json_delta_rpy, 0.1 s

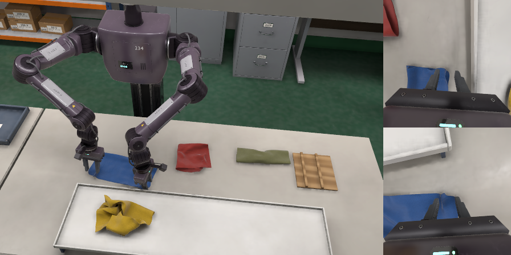R 471 -146 841, 17 -2 -98, -12 -99 0, 40. L 525 111 844, -5 7 -100, 98 -20 -7, 37. Base. Camera 1403 340 2130, -69 -4 -72, -9 100 3

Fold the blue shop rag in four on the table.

{"right": {"position": {"x": -0.1, "y": -0.4, "z": 10.2}, "rotation": {"roll": 0.3, "pitch": 1.0, "yaw": -0.2}, "grip": 0.41}, "left": {"position": {"x": -1.1, "y": 0.7, "z": 9.8}, "rotation": {"roll": 0.5, "pitch": -1.1, "yaw": -2.0}, "grip": 0.36}}
